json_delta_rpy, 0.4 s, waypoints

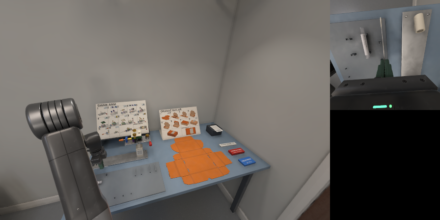R 568 -59 74, 0 0 -100, 91 -41 0, 1. Camera -96 -58 707, 71 -58 -40, -63 -78 0

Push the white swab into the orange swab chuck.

{"arm": {"position": {"x": 67.1, "y": -73.8, "z": 95.5}, "grip": 0.00}}
